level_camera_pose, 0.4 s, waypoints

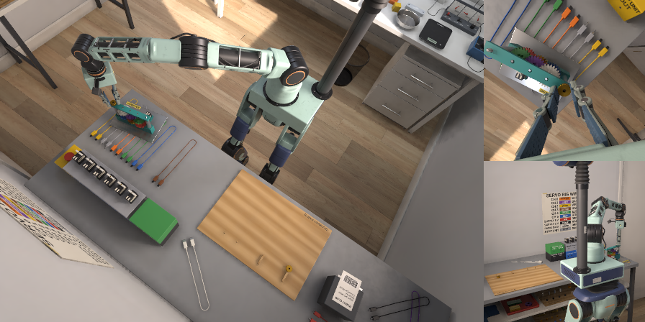R -414 1026 690, 0 100 0, -92 0 -38, 24. Base. Camera 1173, 10 91 40, 99 -11 0
R397757422500600500408500462024 B500500500

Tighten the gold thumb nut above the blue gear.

R397756422500600500412500548010
